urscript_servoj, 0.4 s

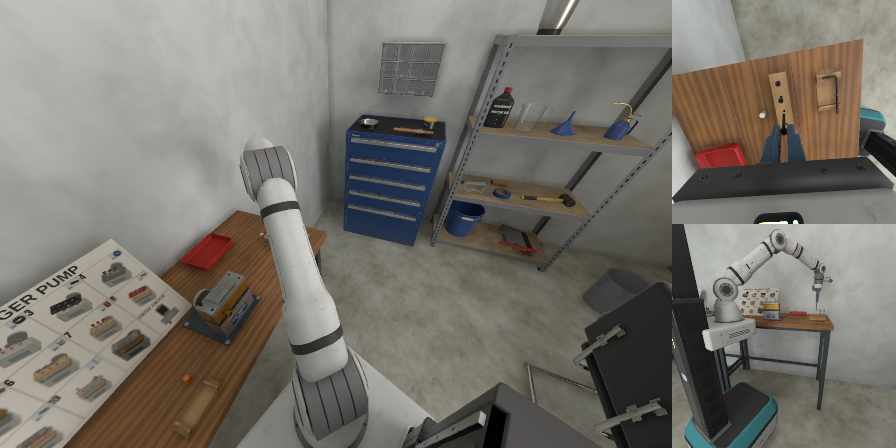R joints 28 44 69 0 67 47, 646 -306 954, 0 0 -100, -97 -26 0, 9. Torso joints 455. Base. Head -51 40. Camera -23 84 1496, 48 -59 -64, -77 -63 0
servoj([0.4829, 0.7685, 1.2031, 0.0029, 1.1681, 0.8263])
rq_move(235)
set_torso([0.455])
set_base([0.000, 0.000, 0.0000])
set_head([-0.8860, 0.7006])

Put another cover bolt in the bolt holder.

servoj([0.4748, 0.7803, 1.2264, -0.0101, 1.1292, 0.8399])
rq_move(255)
set_base([0.000, 0.000, -0.0001])
